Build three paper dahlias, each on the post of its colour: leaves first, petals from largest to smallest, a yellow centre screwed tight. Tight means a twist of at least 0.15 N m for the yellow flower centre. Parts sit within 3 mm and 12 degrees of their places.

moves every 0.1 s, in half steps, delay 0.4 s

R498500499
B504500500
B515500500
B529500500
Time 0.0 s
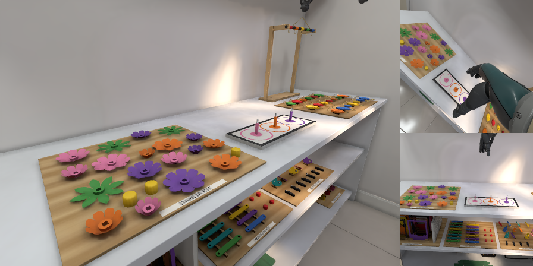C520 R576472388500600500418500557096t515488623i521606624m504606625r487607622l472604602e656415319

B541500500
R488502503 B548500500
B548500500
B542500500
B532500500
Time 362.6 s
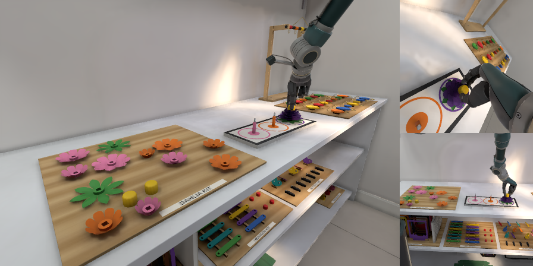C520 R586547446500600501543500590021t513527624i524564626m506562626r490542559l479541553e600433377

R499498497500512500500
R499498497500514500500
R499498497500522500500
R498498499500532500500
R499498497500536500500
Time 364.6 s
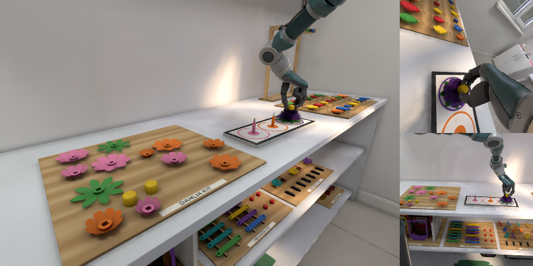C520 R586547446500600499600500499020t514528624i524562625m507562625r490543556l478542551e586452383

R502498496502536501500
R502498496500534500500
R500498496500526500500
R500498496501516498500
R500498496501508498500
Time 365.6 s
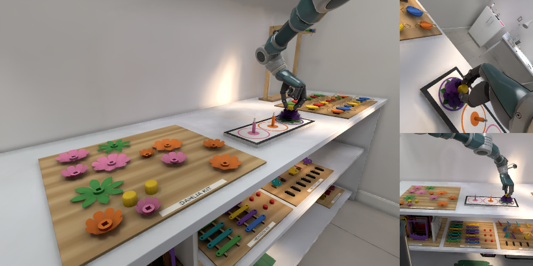C520 R586547446500600499587499450020t515528624i524562625m507562625r490543556l478542551e572462384

Ri500501500
Rt500498500i500502500m500502500
Rt500498500i500502500m500503500
R501498494t500495500i500506500m500505500r500500501
Rt500491500i500511500m500508500r500499502l500499501
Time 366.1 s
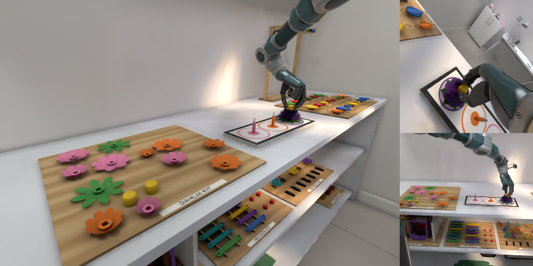C520 R586547446500600499587499450021t515527624i524563625m506563625r490543556l478542551e572462384

Rt500491500i500512500r500498506l501498505
Rt500497500i500507500r500499504l500499504
Rt500501500i500501500m500503500r501497504l500499503
Ri500498500m500501500r501498504l501498503
Rt500502500
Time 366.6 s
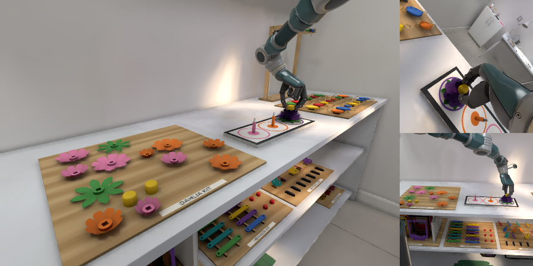C520 R586547446500600499587499450032t515522624i524568625m506569625r490543557l478541551e572462384

R501496494500496500500r500500502l501499502
R501496494500490500500r499501501l500500501
R502496495500478500500r499501501
R501496494500468500500l500501501
R500494496500462500500r500501501
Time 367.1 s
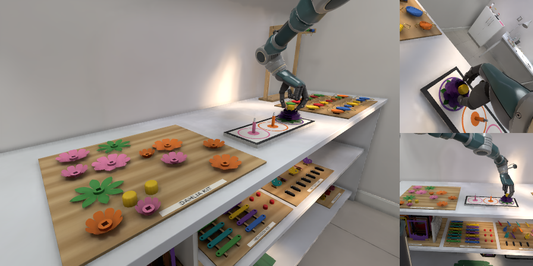C520 R586547446500600499587499450039t515520624i524574625m506573625r491539564l479538558e573462384

R500494496500460500500r500500501l500501501
R500496496499460502500
R500498496499460502500
R501498498502462501500
R501498498502462501500
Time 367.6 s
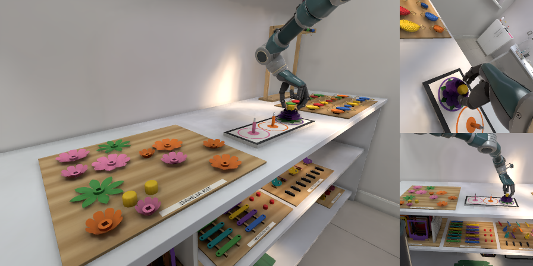C520 R587547446501600499597499474038t515520624i524573625m506573625r490540566l479539559e583456383

R502498496500460500500
R500498496500460500500
R500498496500462500500
R499498497500462500500
R501498498500460500500
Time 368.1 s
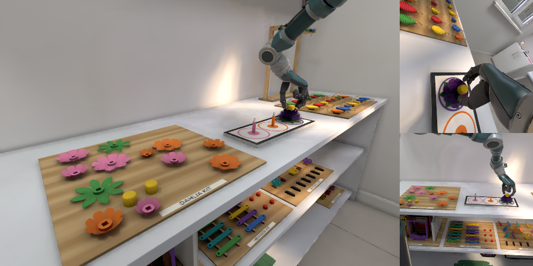C520 R587547446501600500599500511038t515520624i524573625m506573625r490540566l479539559e590449381

R499498497502460501500
R499496497502462501500
R500496496500462500500
R502498496499460502500
R501498498499460502500
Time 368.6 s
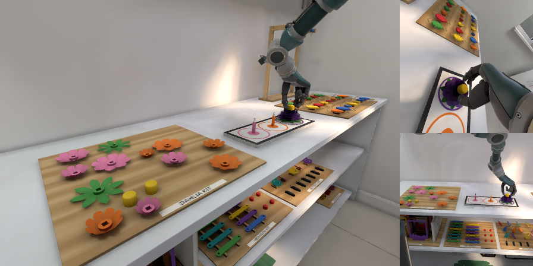C520 R586547446501600499589499546038t515520624i524573625m506573625r490540566l479539559e595442380

R499498497500462500500
R499498497500462500500
R501498498502462501500
R502498496502460501500
R500500496500460500500
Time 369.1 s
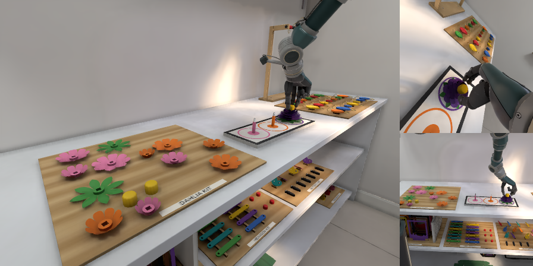C520 R586547446501600499566500575038t515520624i524573625m506573625r490540566l479539559e598436378

R501498498500462500500
R499500497500462500500
R499500497500462500500
R501500498502470501500
R501498498502480501500
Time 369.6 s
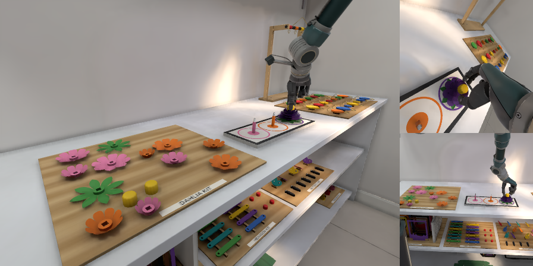C520 R586547446501600500535500594038t515520624i524573625m506573625r490540566l479539559e600432377

R500498496500490500500
hold
hold
Rt500502500i500499500m500499500
Rt500505500i500496500m500495500
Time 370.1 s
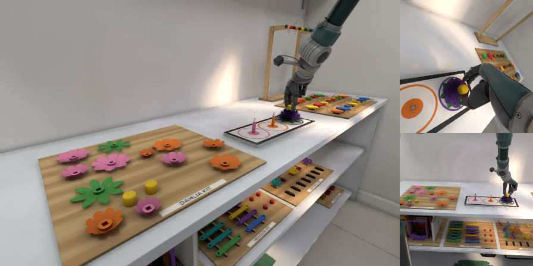C520 R586547446501600500510500600038t515520624i524573625m506573625r490540566l479539559e601431377

R499498497
Rt500505500i500496500m500495500
Rt500504500i500496500m500495500
Rt500504500i500496500m500495500
Rt500504500i500496500m500495500
Rt500499500i500496500m500495500
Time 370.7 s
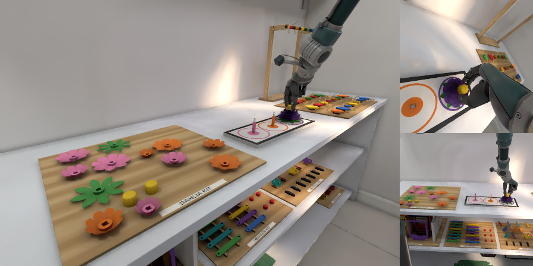C520 R586547446501600500509500600029t515525624i524570625m506569625r490540566l479539559e601431377

Ri500496500m499500500
Ri500496501m500501500
Ri500496501
Rt500505499i499499499m500497499
Rt500506499m500496499r500500497l500500498
hold
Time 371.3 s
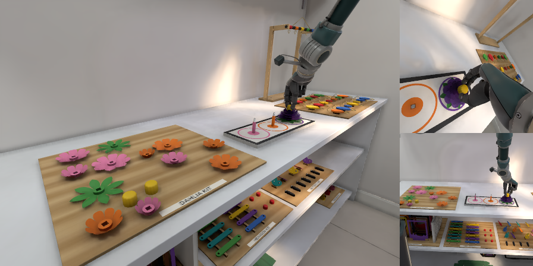C520 R586547447501600500509500600022t515526625i524564625m506563626r490540566l479539559e601431377

Rt500505499i500497499r500500497l501500497
Rt500506499m500496499r500500497
Rl501501498
Rr500501497l500501498
hold
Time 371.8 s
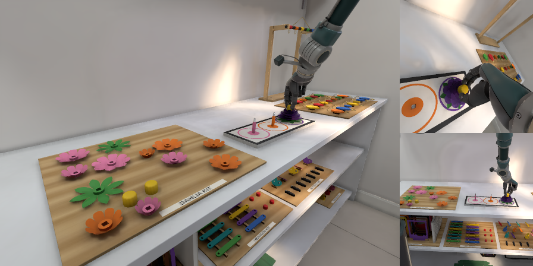C520 R586547446501600500509500600021t515528624i524563625m506563625r490540563l479539557e601431377

hold
R500498496500504500500
R500498496500510500500r500501499l500500499
R500500496500520500500
R502500496500530500500
R502498496500536500500
R500498496500538500500
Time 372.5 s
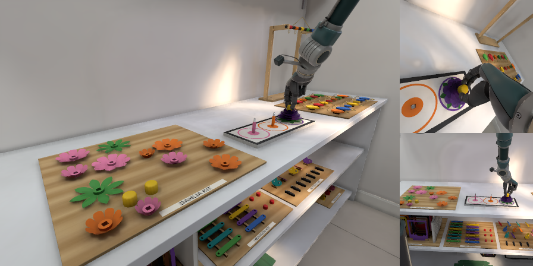C520 R586547446501600500511500599020t515528624i524563625m506563626r490541560l479540554e600431377

R500500496500538500500
R499498497500538500500
R501498498500538500500
R501498498500538500500t502506499
R500498496500538500500
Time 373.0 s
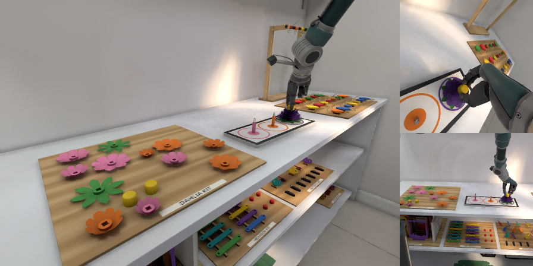C520 R586547446501600500539500592020t514528624i524563625m506563626r490542559l478540554e600433378

R500498496500538500500
R499500497501538498500
R499500497501538498500
R499498497500536500500t502507498m500495498
R502498496500536500500r500501499l500501499
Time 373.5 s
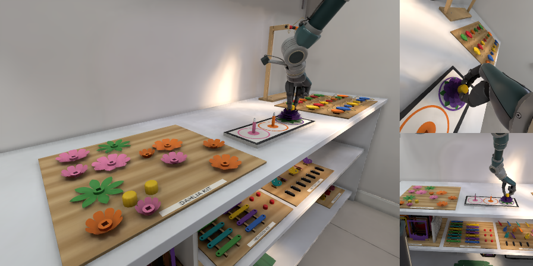C520 R586547446500600499569500573020t515528624i524563625m506563626r490542559l478540554e598438379

R502500496500538500500t502506499e479524508
R499498497500538500500
R499498497500538500500m499496499
R502500496500538500500
R502498496500538500500
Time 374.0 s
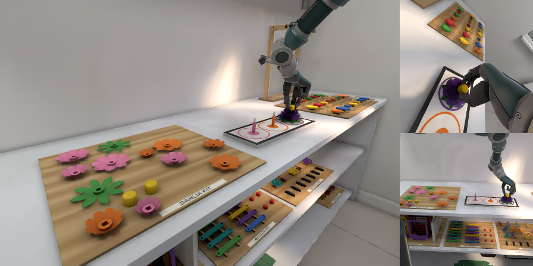C520 R586547446501600499588500548019t515528624i524563625m507563625r490542559l478541553e595443380

R500498496501536498500t501508498
R500498496501536498500t501507498i499498500
R502498496500538500500
R502498496500538500500
R502498496500538500500
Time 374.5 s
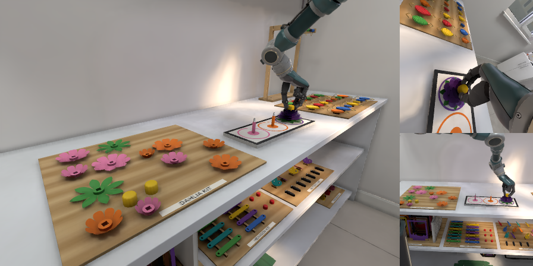C520 R586547446500600499599500514020t515528625i524563625m506562625r490542558l478541553e590449382

R500498496500538500500
R500498496500538500500
R500498496500528500500
R502498496503518499500
R502498496503510499500
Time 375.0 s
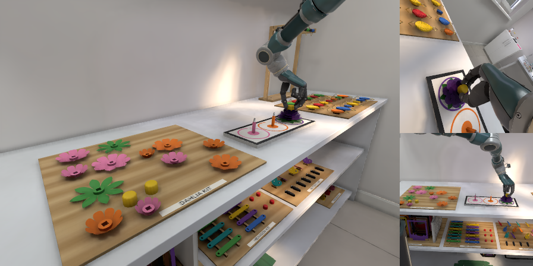C520 R586547446500600499597500476020t514527624i524562625m506562625r490542558l478541553e581457383

R500498496500504500500
hold
hold
Rt501504499i500499499m500498499
Rt500501500i500499500m500499500
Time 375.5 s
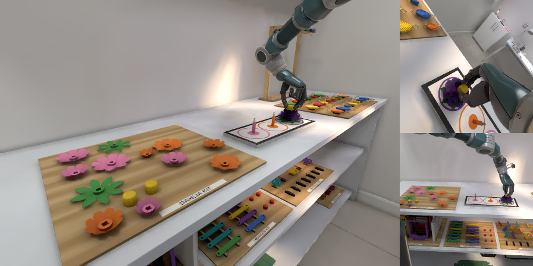C520 R586547446500600500591500458020t515528624i524563626m506562625r490542558l478541553e577460384

Rt500499500i500501500m500501500
Rt500498500i500502500m500502500
Rt500498500i500503500m500502500
Rt500497500i500503500m500503500
Rt500493500i500510500m500509500r500500502l500500502
Rt500494500i500512500m500509500r500498504l501498503
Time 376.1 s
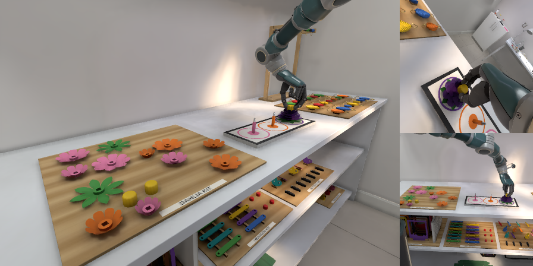C520 R586547446500600499591499458022t515526624i524564625m506563626r490542558l478541553e576460384

Rt500497500i500512500r500499504l500499502
Ri500503500r500500503l500500502
Ri500498500r500500502l500500502
Rr500500502
R502496496500498500500r500500502l500500502
